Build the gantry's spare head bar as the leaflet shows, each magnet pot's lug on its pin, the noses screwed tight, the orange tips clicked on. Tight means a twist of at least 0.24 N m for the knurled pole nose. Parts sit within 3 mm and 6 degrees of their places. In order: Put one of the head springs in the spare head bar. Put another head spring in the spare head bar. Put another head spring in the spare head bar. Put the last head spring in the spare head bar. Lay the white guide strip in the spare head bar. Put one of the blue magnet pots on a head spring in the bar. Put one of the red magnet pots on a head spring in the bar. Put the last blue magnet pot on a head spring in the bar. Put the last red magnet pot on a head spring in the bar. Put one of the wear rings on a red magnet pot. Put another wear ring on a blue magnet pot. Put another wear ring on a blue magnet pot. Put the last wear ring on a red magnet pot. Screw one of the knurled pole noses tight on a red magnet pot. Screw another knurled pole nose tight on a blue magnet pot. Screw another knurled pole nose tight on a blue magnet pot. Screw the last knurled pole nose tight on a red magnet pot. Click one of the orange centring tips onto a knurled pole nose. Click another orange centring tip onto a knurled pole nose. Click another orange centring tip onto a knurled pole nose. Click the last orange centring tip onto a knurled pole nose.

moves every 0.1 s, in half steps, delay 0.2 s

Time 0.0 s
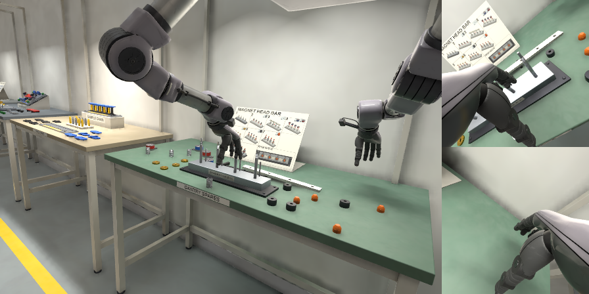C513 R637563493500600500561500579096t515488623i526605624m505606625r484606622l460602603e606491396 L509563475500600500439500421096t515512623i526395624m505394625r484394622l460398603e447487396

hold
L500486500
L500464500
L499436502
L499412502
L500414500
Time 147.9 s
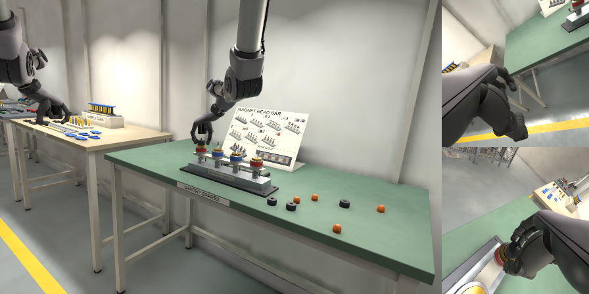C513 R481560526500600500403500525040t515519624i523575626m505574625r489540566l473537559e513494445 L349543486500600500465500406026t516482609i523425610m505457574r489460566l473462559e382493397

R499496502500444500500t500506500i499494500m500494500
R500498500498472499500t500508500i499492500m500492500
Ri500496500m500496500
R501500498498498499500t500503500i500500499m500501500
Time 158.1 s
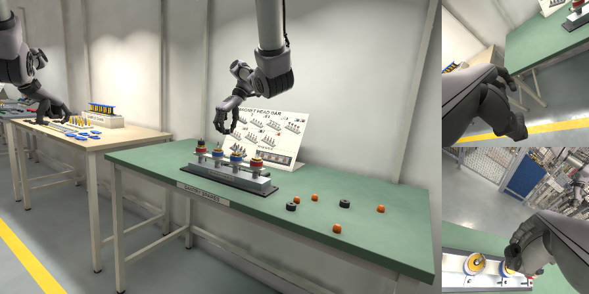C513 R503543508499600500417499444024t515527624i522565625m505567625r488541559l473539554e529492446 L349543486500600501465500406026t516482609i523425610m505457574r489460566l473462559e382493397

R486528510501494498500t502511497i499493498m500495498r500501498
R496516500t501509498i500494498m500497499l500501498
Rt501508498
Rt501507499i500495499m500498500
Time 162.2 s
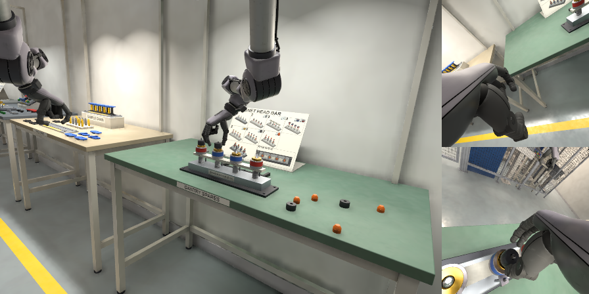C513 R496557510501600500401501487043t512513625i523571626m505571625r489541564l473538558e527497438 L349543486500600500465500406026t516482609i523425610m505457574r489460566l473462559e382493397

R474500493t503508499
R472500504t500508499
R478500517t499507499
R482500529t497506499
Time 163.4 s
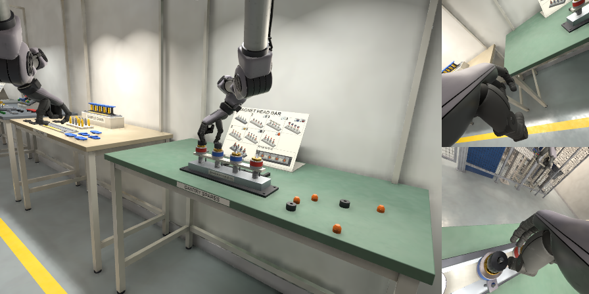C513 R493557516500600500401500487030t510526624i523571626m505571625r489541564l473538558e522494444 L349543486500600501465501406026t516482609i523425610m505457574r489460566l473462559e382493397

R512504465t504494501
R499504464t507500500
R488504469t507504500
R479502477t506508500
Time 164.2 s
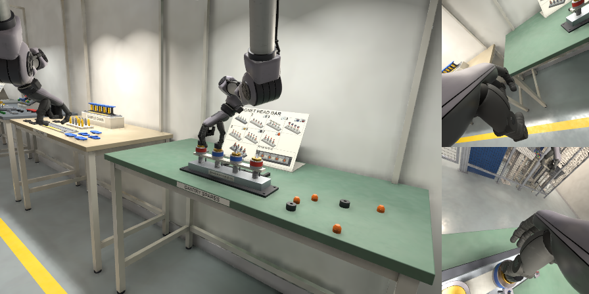C513 R491558507501600499401501487038t519518625i523571626m505571625r489541564l473538558e525499436 L349543486500600500465500406026t516482609i523425610m505457574r489460566l473462559e382493397

R491498537
R503498537
R517500529t493496500
R527500521t494493501
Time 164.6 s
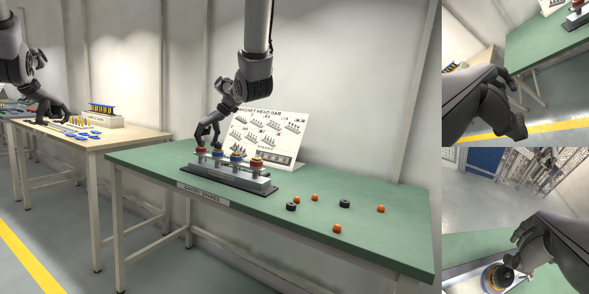C513 R488558513500600500401500487025t519531623i523571626m505571625r489541564l473538558e520496441 L348543486500600500465500406026t516482609i523425610m505457574r489460566l473462559e382493397

R531502510t494490501
R534502498t497488502
R530504481t499487502
R524504473t502489501
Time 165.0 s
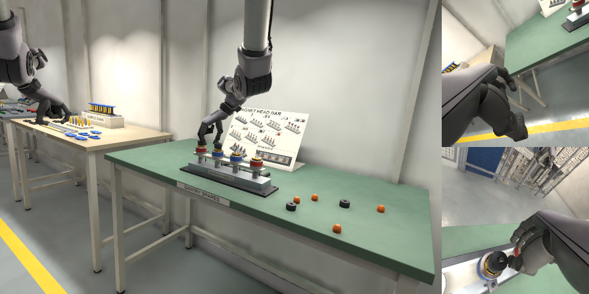C513 R492557516500600500401500487028t510528623i523571626m505571625r489541564l473538558e522494444 L349543486500600501465501406026t516482609i523425610m505457574r489460566l473462559e382493397

R516504475t505492501
Rt508498501
Rt508502500
Rt507505500
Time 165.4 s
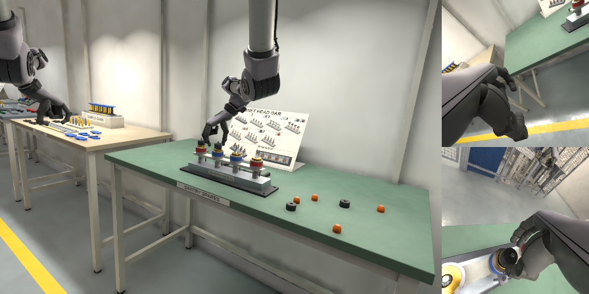C513 R496558512501600500401500487042t511514625i523571626m505571625r489541564l473538558e526496440 L349543486500600500465500406026t516482609i523425610m505457574r489460566l473462559e382493397

R499502497t505508500
R497502486t503509500
R494502475t502510499
R486502473t501511499
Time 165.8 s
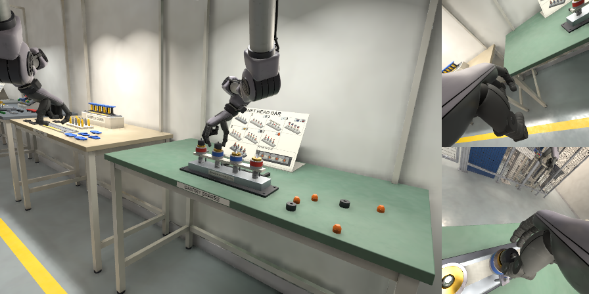C513 R496558512501600500401501487041t517515625i523571626m505571625r489541564l473538558e527496439 L349543486500600501465501406026t516482609i523425610m505457574r489460566l473462559e382493397

R478500479t500511499
R471500494t499509499
R471500505t498507499
R477498519t497504499
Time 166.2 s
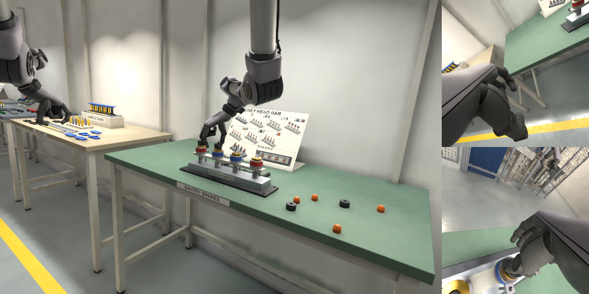C513 R492558507501600500401501487032t518524624i523571626m505571625r489541564l473538558e526499435 L349543486500600500465500406026t516482609i523425610m505457574r489460566l473462559e382493397

R483498527t496501499
R493498534t495499500
R503500537t494496500
R516500531t495493501
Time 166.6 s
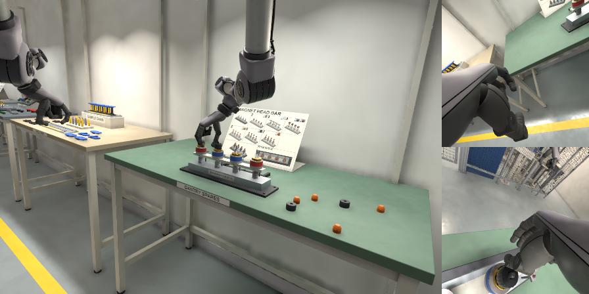C513 R488558511500600499401500487025t518531623i523571626m505571625r489541564l473538558e521497440 L349543486500600500465500406026t516482609i523425610m505457574r489460566l473462559e382493397

R524500522t496490501
R531502507t498489502
R532502494t500490502
R529504480t501490502
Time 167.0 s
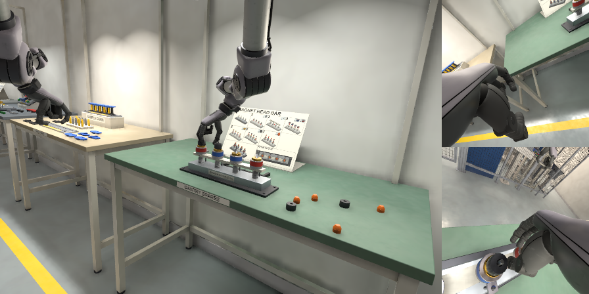C513 R491558516500600500401500487029t512527623i523571626m505571625r489541564l473538558e521494445 L349543486500600501465500406026t516482609i523425610m505457574r489460566l473462559e382493397

R522504472t504492501
R512504462t506496501
R500504462t507500500
R487504468t507504500
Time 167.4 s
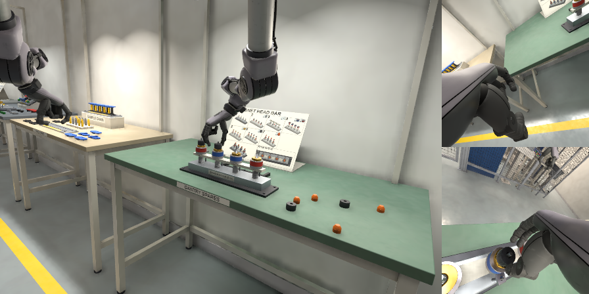C513 R496558512501600500401501487042t510514625i523571626m505571625r489541564l473538558e526496440 L349543486500600500465501406026t516482609i523425610m505457574r489460566l473462559e382493397

R479502477t505507500
R474500493t503508500
R474500505t501509499
R477498519t499507499
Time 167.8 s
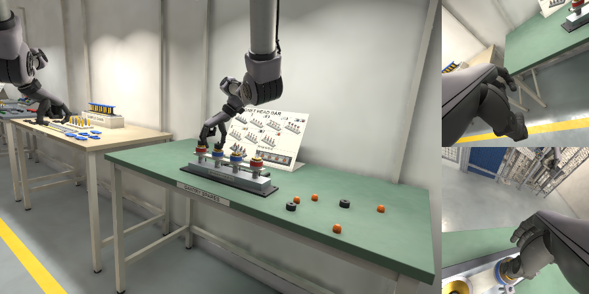C513 R492558507501600500401501487038t518518625i523571626m505571625r489541564l473538558e526499435 L349543486500600500465500406026t516482609i523425610m505457574r489460566l473462559e382493397

R481498526t497507499
R491498534
R502498539t494500500
R517500534t492496501
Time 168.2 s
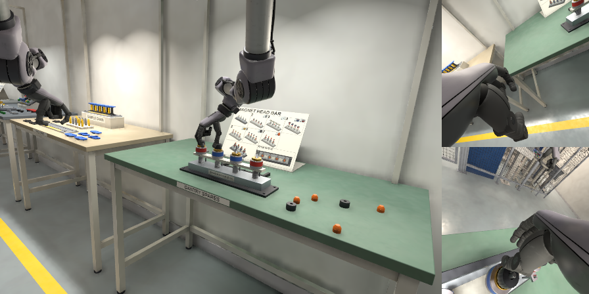C513 R488558511500600499401500488027t521529623i523571626m505571625r489541564l473538558e521497439 L348543486500600500465500406026t516482609i523425610m505457574r489460566l473462559e382493397

R526500523t492493501
R532502508t494490501
R534502495t497489501
R530504481t500488502
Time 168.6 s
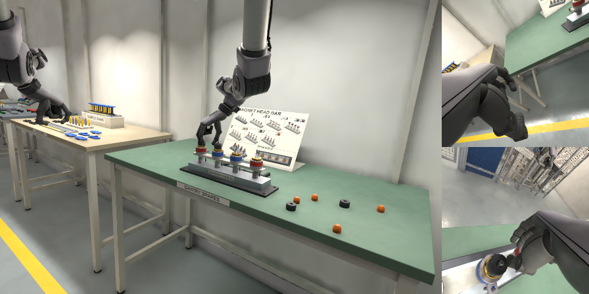C513 R491558516500600500401500487026t512530623i523571626m505571625r489541564l473538558e521494445 L348543486500600501465500406026t516482609i523425610m505457574r489460566l473462559e382493397

R522504472t502490502
R512504465t504493501
R503504464t507499500
R511506486t508504500
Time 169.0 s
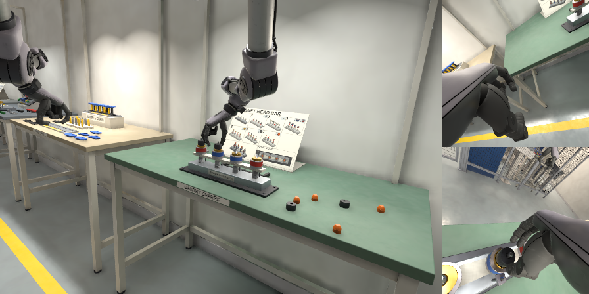C513 R496558512501600500401501487042t508514625i523571626m505571625r489541564l473538558e526496440 L349543486500600501465501406026t516482609i523425610m505457574r489460566l473462559e382493397

R525508513t506507500
R524504522t503507500
R511500512t500505500r500499501l500500501
R500502500t499503500r500499502
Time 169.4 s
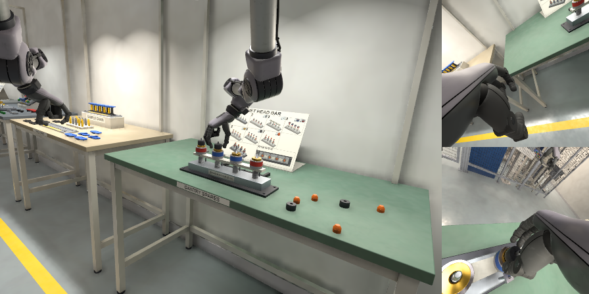C513 R499559513500600500401500487037t516519625i523571626m505571625r489541564l473538558e528495441 L349543486500600501465501406026t516482609i523425610m505457574r489460566l473462559e382493397

hold
Rt499502500i500497500l500500501
Rt499505500i499494500m500496501
Rt500506500i499494500
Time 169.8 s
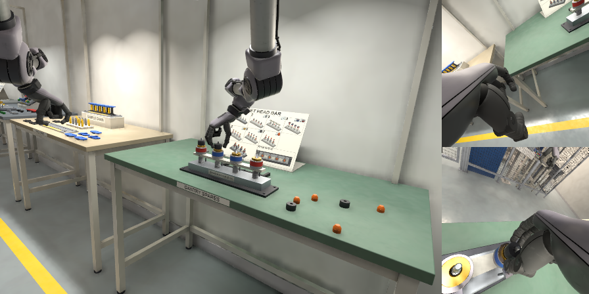C513 R499559513500600500401500487034t515522625i523571626m505571625r489540566l473538559e528495441 L349543486500600500465500406026t516482609i523425610m505457574r489460566l473462559e382493397

Rt500506499i500498499m500495500
Rt500501499m500494499
Rt501512497i499491498m500494498l500500499
Rt502525492i499484496m500489495r500500497l500500497
Rt503527491i499484496m500488495
R502500501500502500500r500500497
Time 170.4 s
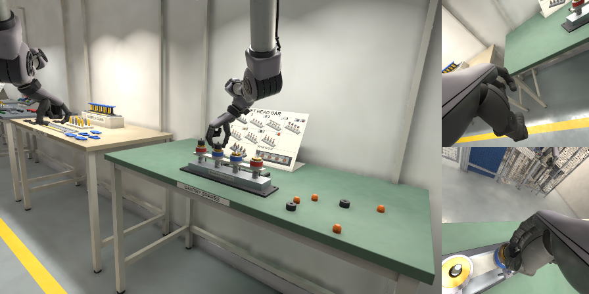C513 R499559513500600500401500487025t515527624i522567625m505566626r489540566l473538559e528495441 L349543486500600500465500406026t516482609i523425610m505457574r489460566l473462559e382493397

R504500500500522500500r500500497l500500498
R507500500500548500500l500500498
R506500499501576498500t504528489i499483494m500487494r500500497l500500498
R504500498501596498500t504531488i498481494m500484493r500501497l500501498
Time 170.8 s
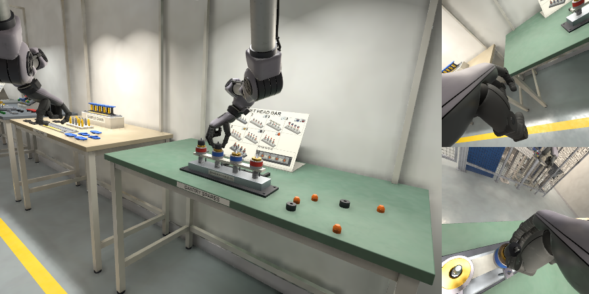C513 R499559512500600499400500497023t515528624i522567626m505566625r489540561l473538556e531497437 L349543486500600500465500406026t516482609i523425610m505457574r489460566l473462559e382493397

R502500497500606500500t504534486i498479493m500482492l500501498
R502500497502610501500r500501498l500501498
R502500497501608498500r500501498l500501498
R500500496501608498500t505533486
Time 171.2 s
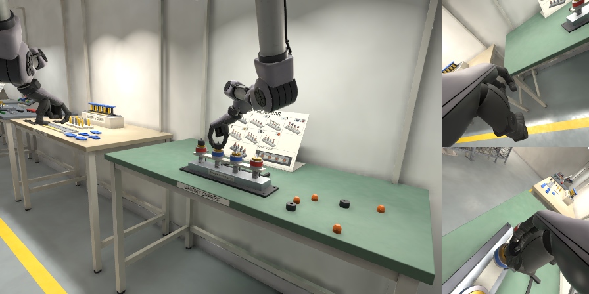C513 R499559512500600499419501559023t514529624i522567626m505567625r488541558l473539553e533504419 L349543486500600500465500406026t516482609i523425610m505457574r489460566l473462559e382493397

R500500496501590498500
R500500496501568498500t505531487i498480493m500483492r500502499l500501499
R502500497501540498500
Rt506529488m500483493
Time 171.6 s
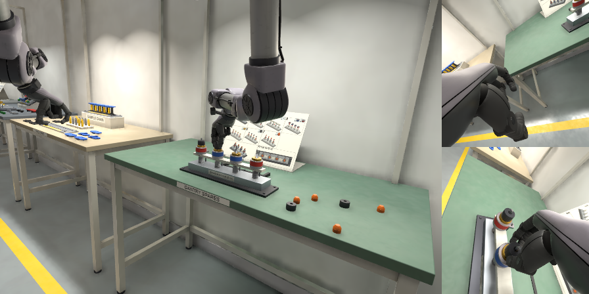C513 R498559512499600500475500597023t513529624i522567626m505567625r488542556l472540551e522509409 L348543486500600500465500406026t516482609i523425610m505457574r489460566l473462559e382493397

hold
hold
R502500497498526499500t508529488
R502500497498550499500
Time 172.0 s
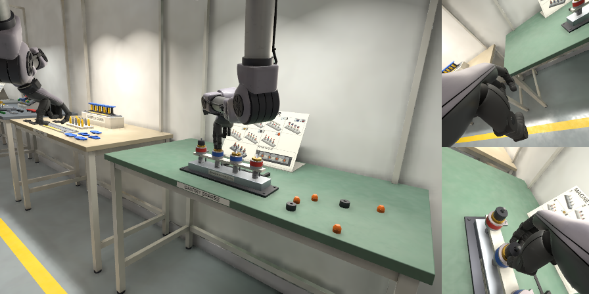C513 R498559512499600501486499599023t512529624i522567626m505567625r488543556l472540551e520509409 L349543486500600501465500406026t516482609i523425610m505457574r489460566l473462559e382493397

R499500497498560499500
R499500497498554499500
R502498497498536499500
Rt510530488
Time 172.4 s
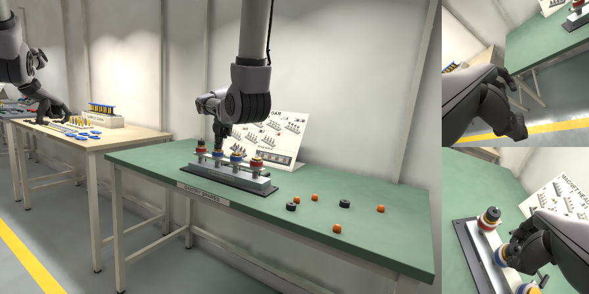C513 R498559512499600500517500599023t512529624i522567626m505567625r488543556l472540551e512509409 L349543486500600501465500406026t516482609i523425610m505457574r489460566l473462559e382493397

R502500497
hold
R502500497500506500500
R502500497500522500500
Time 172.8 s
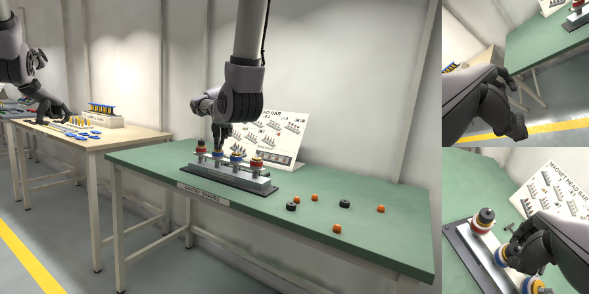C513 R498559512499600500527500596023t512529624i522567626m505567626r488543556l472540551e510509409 L349543486500600501465500406026t516482609i523425610m505457574r489460566l473462559e382493397

R500500496498536499500t512530488
R499500497498530499500
Rt509523492i499485495m500487494
R502498497t503508498i500495499m500495498
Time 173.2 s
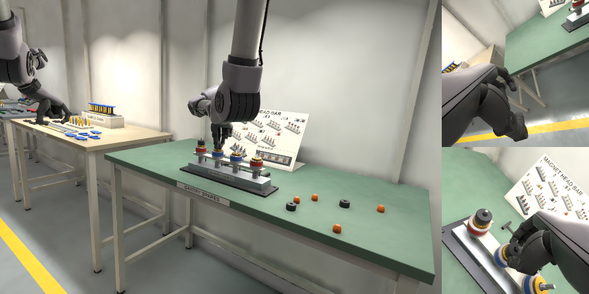C513 R498559513499600500541500591023t512529624i522567626m505568626r488543556l472540551e507509410 L349543486500600501465500406026t516482609i523425610m505457574r489460566l473462559e382493397

R503498495498504499500t496499500i500501500m500499500
R503496495t496499500i500501500m500500501
Rt497499500i500501500m500500499
Rt498499500i500501500m500500499
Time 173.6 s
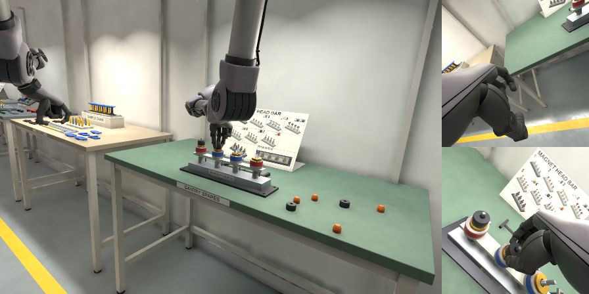C513 R498559513499600500544500590026t514528624i522568626m505570626r488543556l472540551e506509411 L349543486500600501465500406026t516482609i523425610m505457574r489460566l473462559e382493397

Rt499497500i500502500m500502499
Rt501492499i501505499m500506499r500499503l500499502
Rt502491500i501508499m500508499r500497506l501498505
Rt502494500i501506499m500505500r500497506l501497506
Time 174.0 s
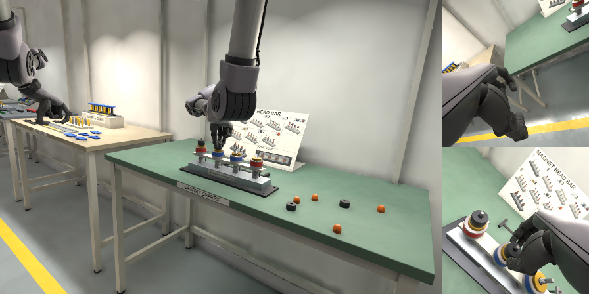C513 R498559512500600500544500590031t512526624i523571626m505571626r488543556l472540551e506509410 L349543486500600500465500406026t516482609i523425610m505457574r489460566l473462559e382493397

R500494500t502498500i500501500m500500501r500498506l500498505
R500476500m500498500r500500505l500500504
R502454497500496500500m500498500
R507442481500474500500r500500502
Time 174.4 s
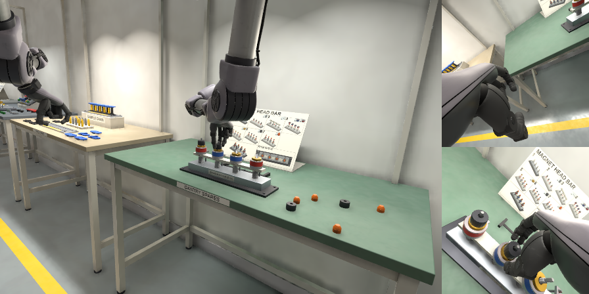C513 R498558512500600500544500590043t514519624i523577625m505577626r489540563l473537557e506509410 L349543486500600500465500406026t516482609i523425610m505457574r489460566l473462559e382493397

R518448459500452500500t500498501i500501500m500501500l500500501
R531476435500436500500
R536502419500430500500
R540524409500428500500
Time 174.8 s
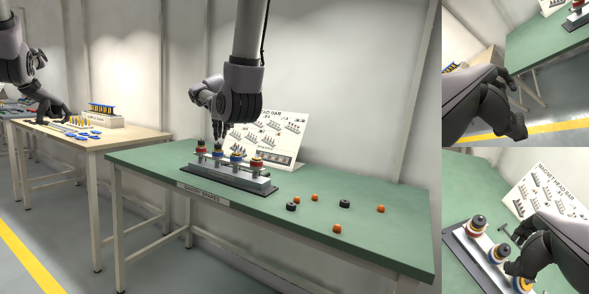C513 R501548506500600500523500597043t515518624i523576625m505576625r489540566l473538559e516510402 L349543486500600500465500406026t516482609i523425610m505457574r489460566l473462559e382493397

R543534404500426500500
R551540402499428502500
R561544401499428502500
R576548401499430502500
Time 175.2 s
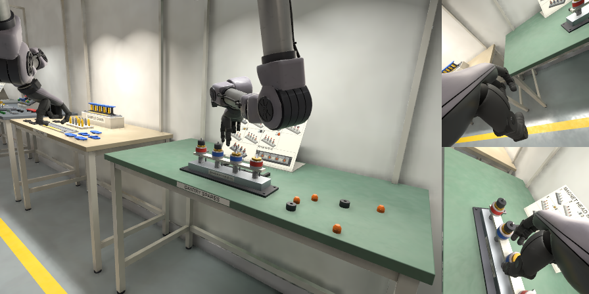C513 R509552488501600501473500596045t515517625i523576625m505577625r489540566l473538560e544505386 L349543486500600500465500406026t516482609i523425610m505457574r489460566l473462559e382493397

R586550403499434502500
R596552406499440502500
R604554409497444501500
R607550418497454501500
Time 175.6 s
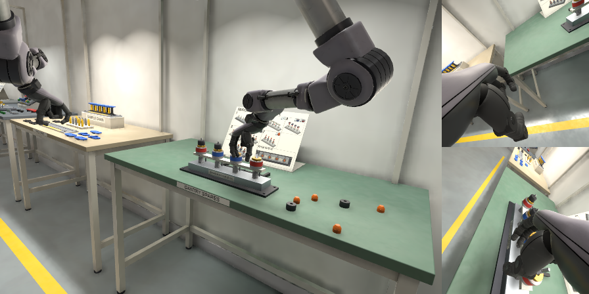C513 R524562468501600501431500572045t515517625i523577625m505577625r489540566l473538560e575483382 L349543486500600500465500406026t516482609i523425610m505457574r489460566l473462559e382493397

R607550425499462502500
R606546432499470502500
R600544437497476501500
R579530457498484499500
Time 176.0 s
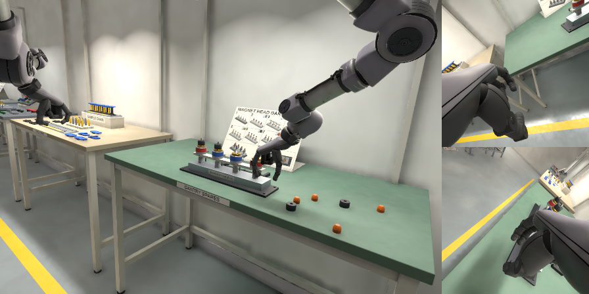C513 R545573451500600500412500547045t515517625i523577625m505577625r489540566l473538560e589465389 L349543486500600500465500406026t516482609i523425610m505457574r489460566l473462559e382493397

R553520472500492500500
R527510486
hold
hold
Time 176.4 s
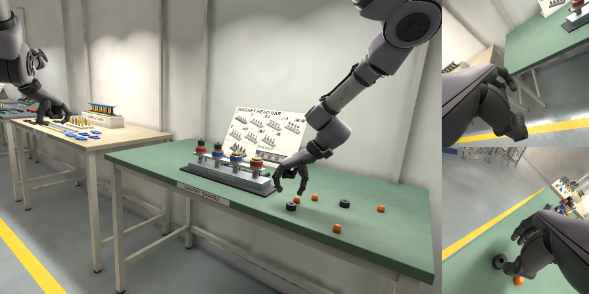C513 R559578443500600501408500538045t515517625i523577625m505577625r489540566l473538560e591462393 L349543486500600500465500406026t516482609i523425610m505457574r489460566l473462559e382493397

hold
R502500501
hold
R503502499
R503502499
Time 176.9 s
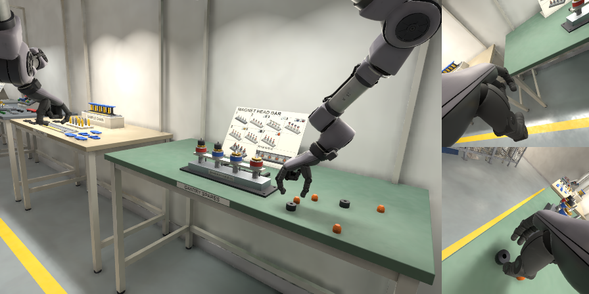C513 R560578443500600500408500538045t515517625i523577625m505577625r489540566l473538560e590462393 L349543486500600500465500406026t516482609i523425610m505457574r489460566l473462559e382493397

hold
hold
R500526500t500504500i500497500m500497500
R500550500t500506500i499494500m500493500
R494556499t500506500m500495500
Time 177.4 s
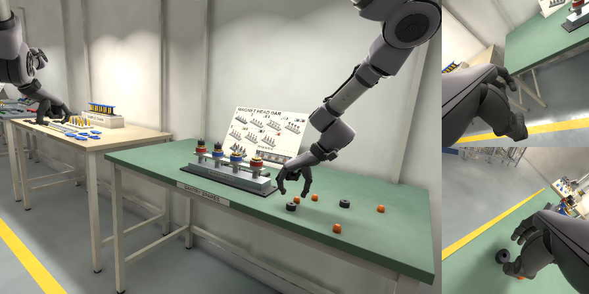C513 R560579443500600500408500538045t515517625i523576625m505577625r489540566l473538560e589465392 L349543486500600500465500406026t516482609i523425610m505457574r489460566l473462559e382493397

R497544501t500506500i500496500m500495500
R500524500t500505500i500496500m500495500
Rt501503499i500499500m500498500
Rt501514496i499493499m500494498r500500498l500500498
